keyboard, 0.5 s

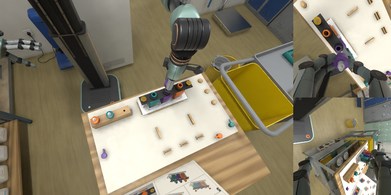R -476 496 393, 74 65 17, 64 -76 11, 126, tips 0 -75 146, 12 74 147, -12 74 147. L 113 458 254, 0 100 0, -28 0 -96, 25, tips 0 21 145, 12 -21 146, -12 -21 146. Base. Camera 692, 5 92 38, 100 -5 0

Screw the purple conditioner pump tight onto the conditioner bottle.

L> d10 f1 w8 q5 x15
